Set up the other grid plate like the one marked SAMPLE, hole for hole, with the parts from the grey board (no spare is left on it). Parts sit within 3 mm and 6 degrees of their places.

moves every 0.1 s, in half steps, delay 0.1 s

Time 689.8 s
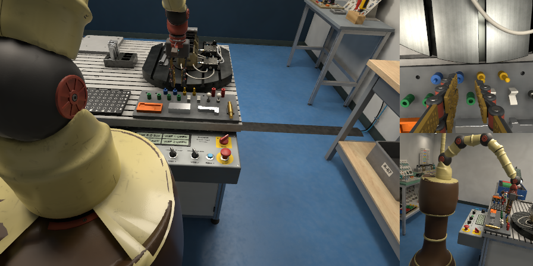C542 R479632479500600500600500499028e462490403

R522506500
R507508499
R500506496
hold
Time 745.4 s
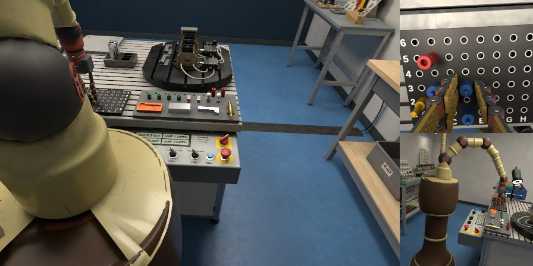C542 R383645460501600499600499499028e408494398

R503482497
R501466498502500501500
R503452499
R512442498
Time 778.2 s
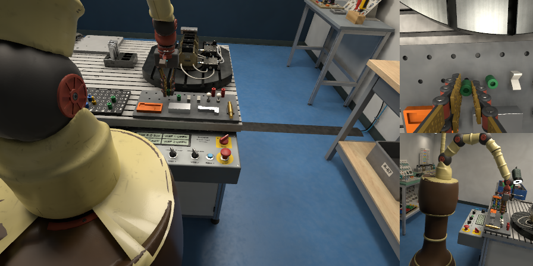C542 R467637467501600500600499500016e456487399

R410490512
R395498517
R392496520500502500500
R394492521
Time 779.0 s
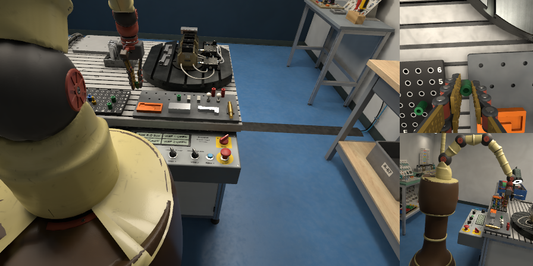C542 R430634474502600500600498499016e435488402

R413496511
R426494510
R438496509
R451498508
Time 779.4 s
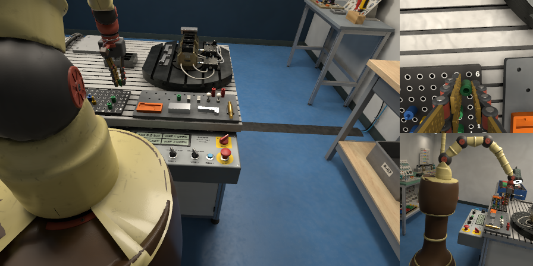C542 R411634477502600500600498499016e425491402

R462502508
R477510503
R488514502
R496514500
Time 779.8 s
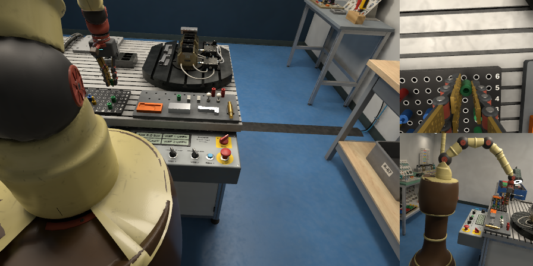C542 R403635478502600500600498499016e420494404

R499514497
R502512496
R502510496
R503508499
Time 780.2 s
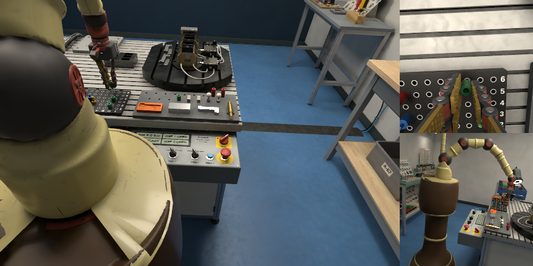C542 R402639479501600500600499499016e419496405

R503504499
R503502499
R503502499
hold
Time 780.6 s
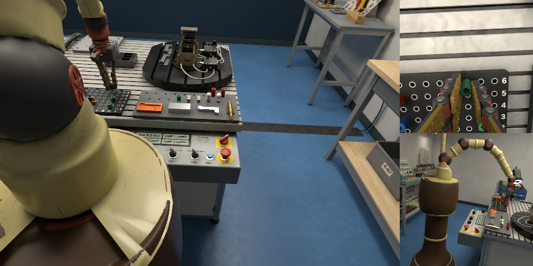C542 R402641479501600500600499499016e419497405

hold
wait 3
R503496497
R505496498
hold
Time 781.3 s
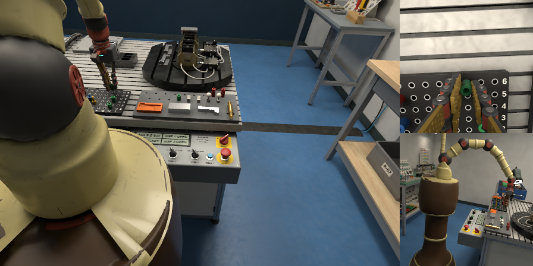C542 R402641479501600500600499499016e419498405

R505496498
hold
hold
hold
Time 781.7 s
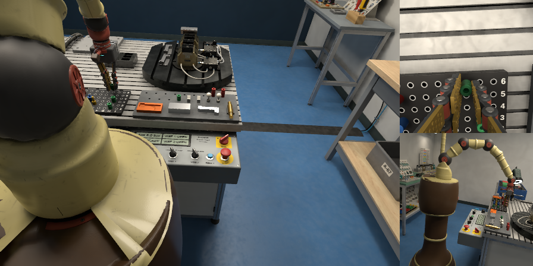C542 R402641479501600500600499499016e420498405

hold
R502498494
R500500494
hold
R502500496
R503502497
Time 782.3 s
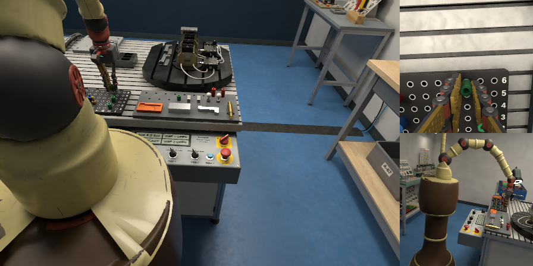C542 R402641478501600500600499499016e419498405

R503504497
R503504499
R501502498
R502504496
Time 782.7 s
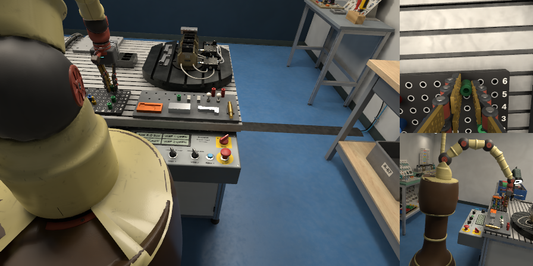C542 R402643478501600500600499499016e419498405

R502502496
R503502497
R503502499
R503502499
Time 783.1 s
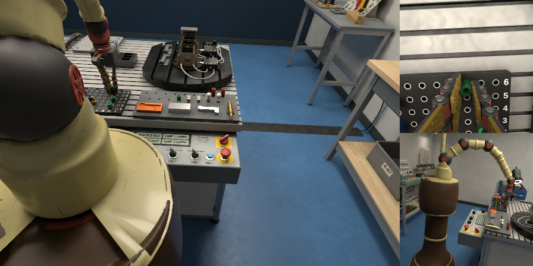C542 R402644478501600500600499499016e419499406

R501500498
hold
hold
R503498499500500500515
R503498499500500500512
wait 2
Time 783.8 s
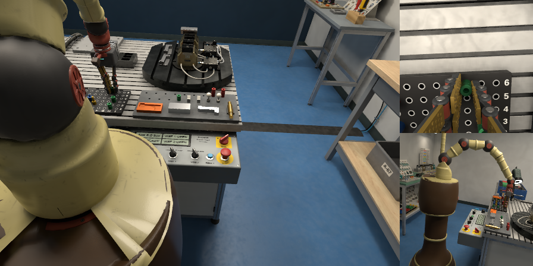C542 R402644478502600500600498499016e419500406

hold
hold
hold
hold
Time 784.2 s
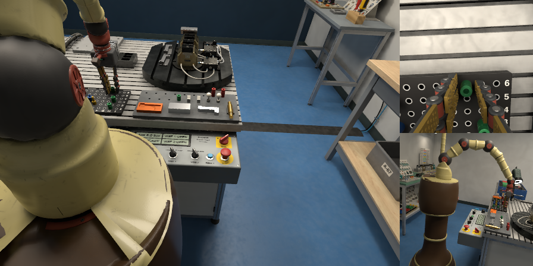C542 R402645478502600500600498499028e419500406

R502490496
R502480496
R502464496
R505452498
R516448498
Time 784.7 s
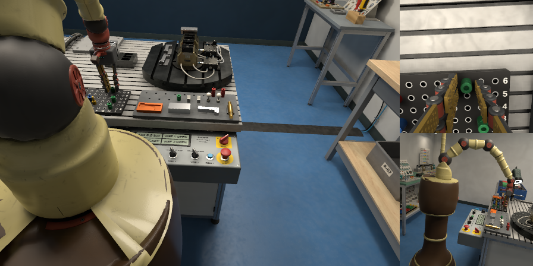C542 R402642478502600500600498499028e419497405

R534452497
R564468498499500502500
R591484499
R612496497
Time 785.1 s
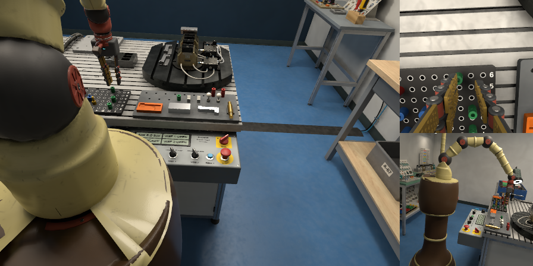C542 R408633478501600500600499499028e423491402

R617496499
R618498497
R616500497
R616498498501500498500
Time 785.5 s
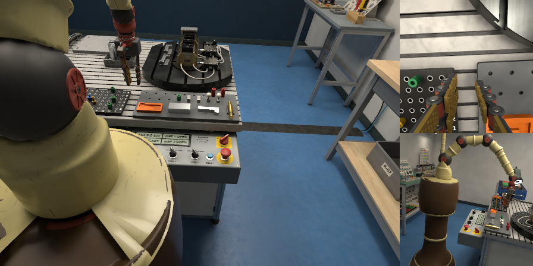C542 R431633478500600500600500499028e436489403

R615494500
R616494497
R616494497
R614498496
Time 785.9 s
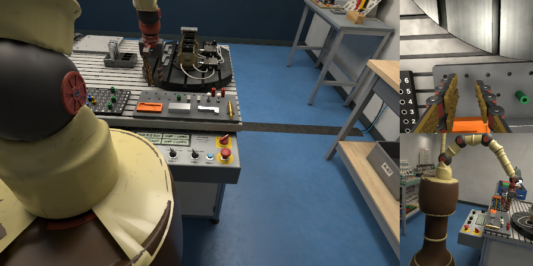C542 R454633478500600500600500499028e449489403

R612498497
R611500494
R611500494
R609500494
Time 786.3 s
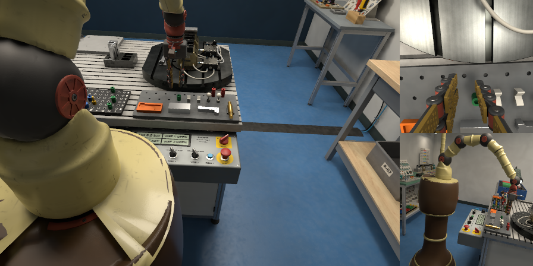C542 R477633478500600500600500499028e461491403

R605500492
R591498495
R577496497
R561496499
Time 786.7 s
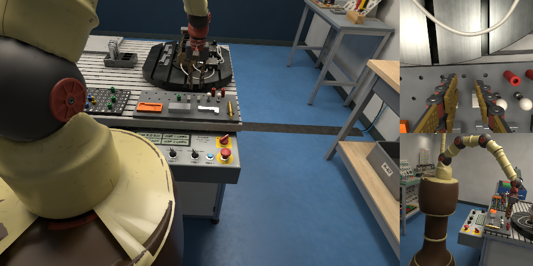C542 R498634477500600500600500499028e473494402

R553494498
R540496497
R536496498
R529496497
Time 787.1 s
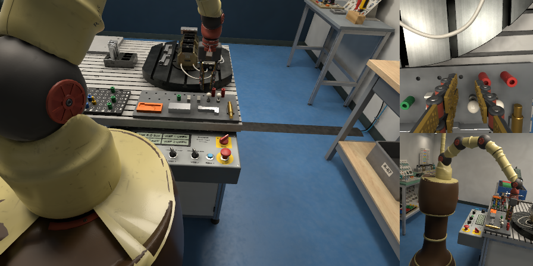C542 R510634478500600500600500499028e479497402

R523496497
R519494497
R514494497
R510494496
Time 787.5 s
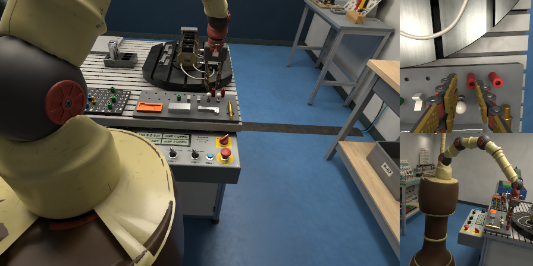C542 R515634478501600500600499499028e481498402

R506496496
R505496498
R504496500
hold
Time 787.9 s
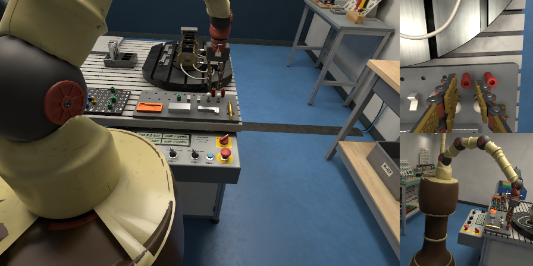C542 R517634477501600500600499499028e482498402

hold
hold
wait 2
R495494496
hold
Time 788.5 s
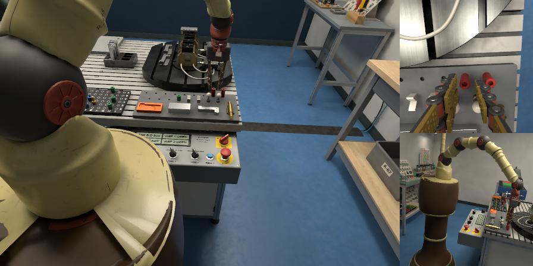C542 R518634478501600500600499499028e483499402

R495496496
R497496497
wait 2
R496500498
R496504498
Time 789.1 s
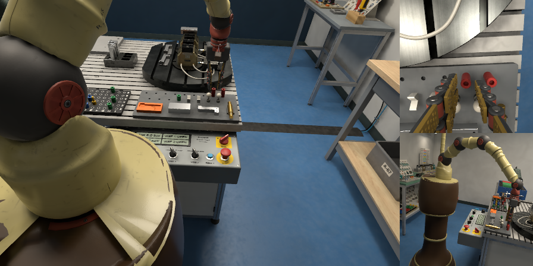C542 R517633478501600500600499499028e482498401

R496514500
R497518501
R498522499
R499518497
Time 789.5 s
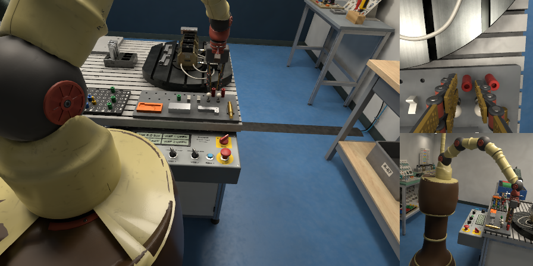C542 R517636478501600500600499499028e482501403

R499514497
R499510497
R497508497
R497504497
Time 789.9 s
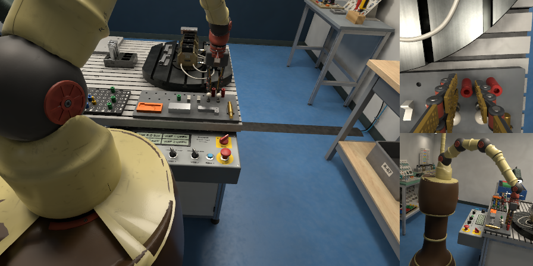C542 R517640478501600500600499499028e483503404

R499502497
R499500497
hold
hold
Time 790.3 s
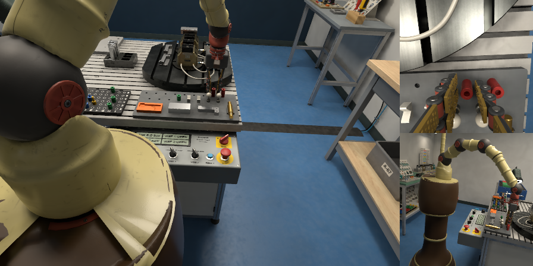C542 R517642478501600500600499499028e483504404

hold
R498496499500498500472
hold
R499496497
hold
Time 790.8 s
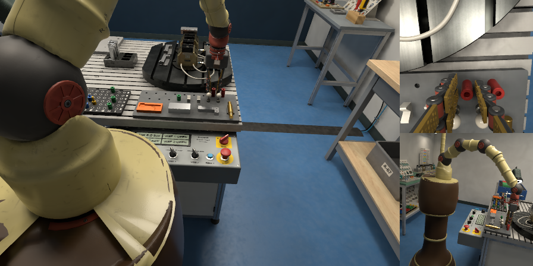C542 R517642478501600500600499500028e483505404

hold
hold
hold
hold
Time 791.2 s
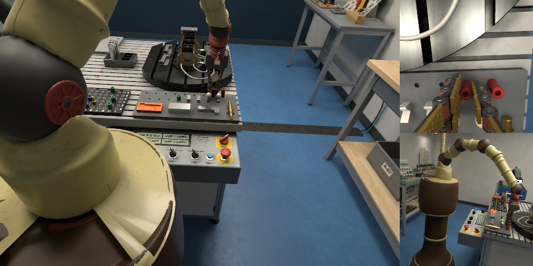C542 R517642478501600500600499500016e483504404

hold
hold
R499488497
R499480497
R499464497
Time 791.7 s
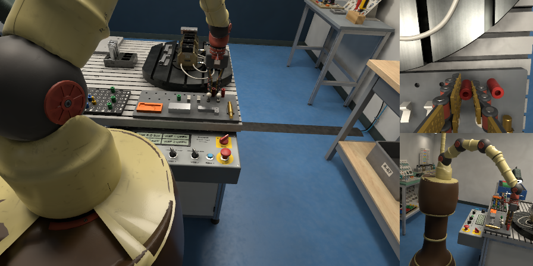C542 R517641478501600500600499500016e483504404

R497454497
R488446497
R471448497
R438466498498500499500
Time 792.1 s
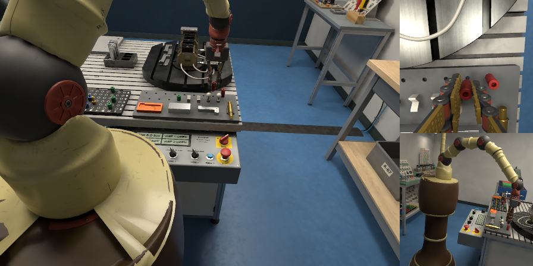C542 R516633478501600500600499500016e482499402

R408484496
R388496494
R384498493
R386496493
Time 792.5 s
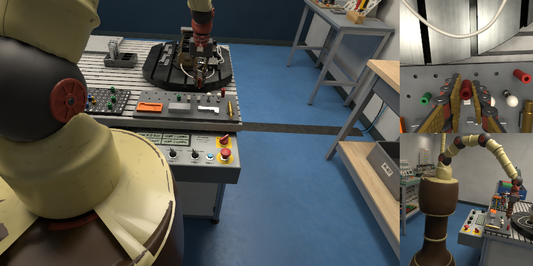C542 R497630478502600500600498500016e473492401

R389494495
R387494496
R385496495
R384496493
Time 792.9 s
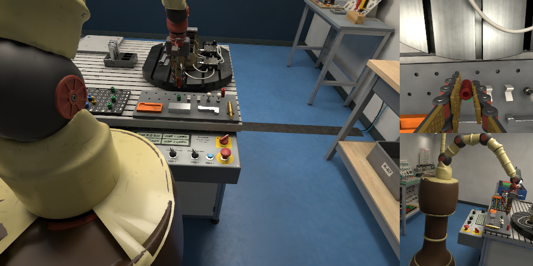C542 R475630477502600500600498500016e461489401

R385498489
R387498490
R387498490
R386496493
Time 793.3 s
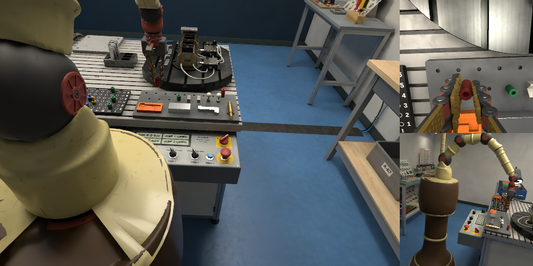C542 R452630476502600500600498500016e448486401

R384496493
R386496493
R386496492
R390496493501502503500
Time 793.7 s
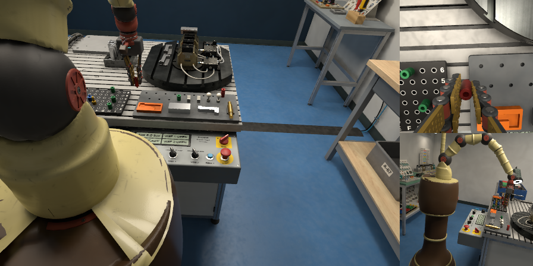C542 R429630474502600500600498500016e436486401

R393496492
R396496495
R399494497
R410494497
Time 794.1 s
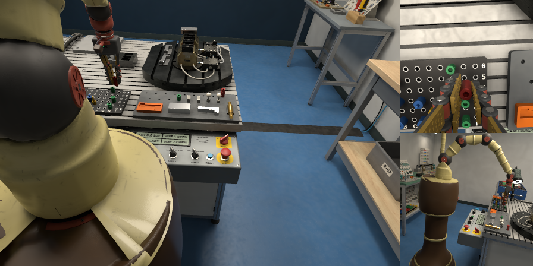C542 R407630473502600500600498499016e424487400

R425496497
R443500496
R460506496
R476514496
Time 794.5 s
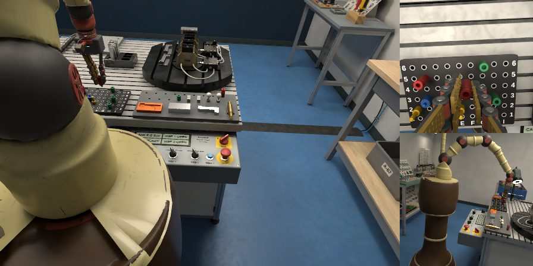C542 R392630473501600500600499499016e416489399

R488520497
R496522498500500500500
R501518498
R502514496
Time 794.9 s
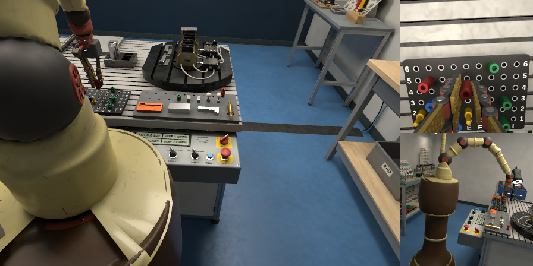C542 R389635473501600499600499499016e413492400

R501510498
R501508498
R503506499
R503504499
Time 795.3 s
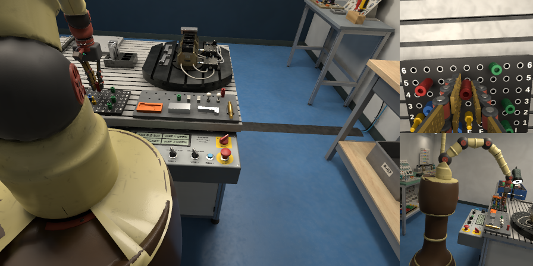C542 R389638473501600500600499499016e412494401

R504502500
hold
hold
hold
hold
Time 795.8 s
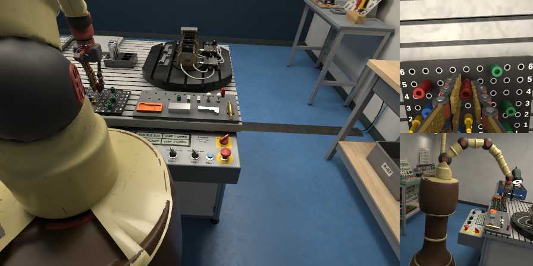C542 R389639473501600500600499499016e413495402

hold
R505496498
hold
R505496498
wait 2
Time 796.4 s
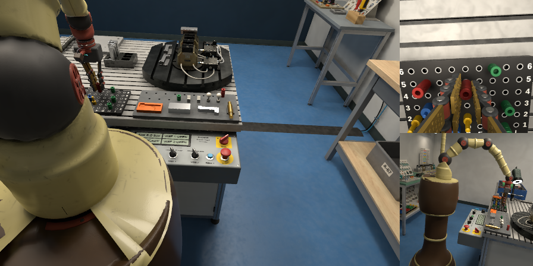C542 R390639473501600500600499499016e413495402

hold
R503498497
R503500497
R502502494
R502502496
R502502496
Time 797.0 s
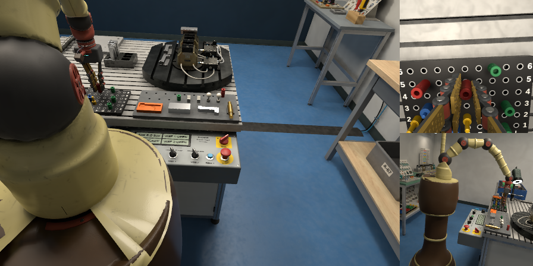C542 R390639473501600500600499499016e413495402

R503502499
R503504499
R503504499
R503504497
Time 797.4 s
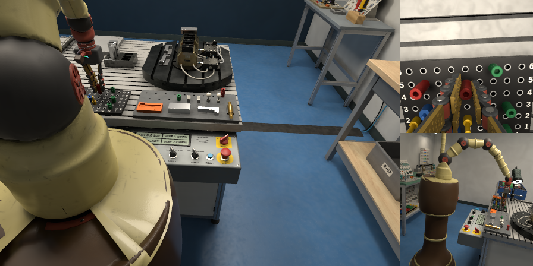C542 R390640473501600500600499499016e413496402

R503504497
R503502497
R503502497
R503502497
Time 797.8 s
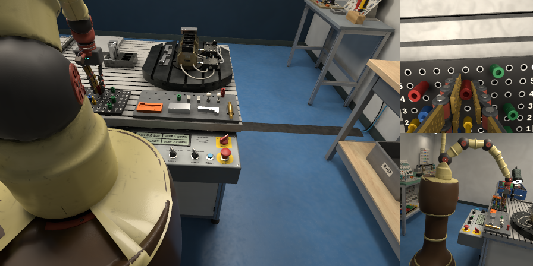C542 R390642473501600500600499499016e412497403

R503502497
hold
hold
R503496499500500500500
hold
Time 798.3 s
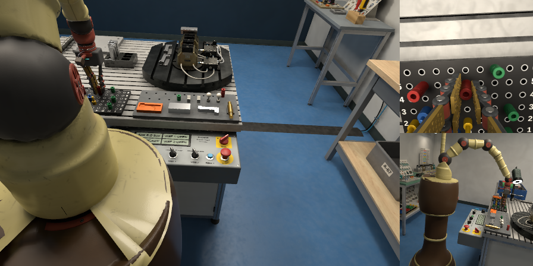C542 R390642473501600500600499499016e412497403

hold
hold
R503496497500500500514
R503496497500500500512
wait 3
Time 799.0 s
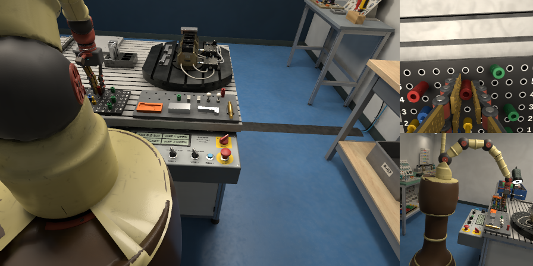C542 R390642473501600500600499499016e413497403

hold
hold
hold
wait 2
R502492496
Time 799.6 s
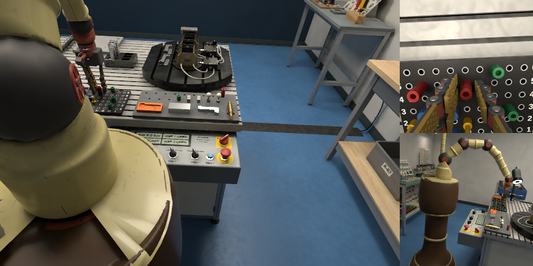C542 R390642473501600500600499499028e412497403

R504486495
R504470495
R505456498
R518450499
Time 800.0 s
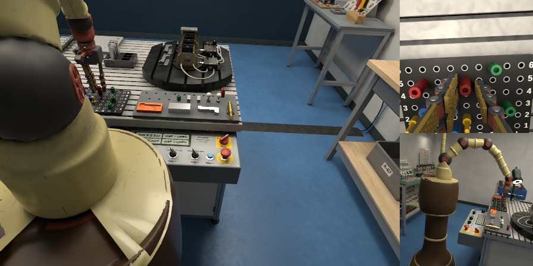C542 R390639472501600500600499499028e413495402

R539456499
R572472500
R596486503500500500500
R614498502
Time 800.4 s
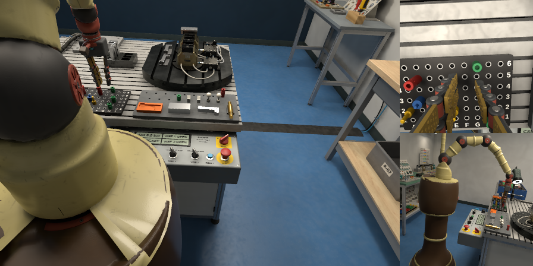C542 R399632473501600500600499499028e417489400

R618496504
R618494502
R617494501
R614496502
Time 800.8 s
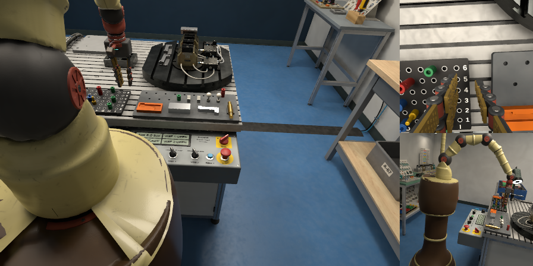C542 R423632473500600500600499499028e430487400

R611496503
R612498501
R612498501
R612498501
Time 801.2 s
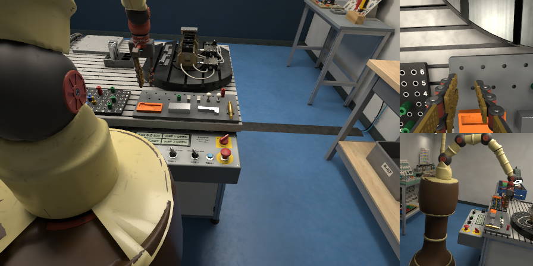C542 R445632474500600500600500499028e442487401

R612496501
R612496501
R613496500
R613496500
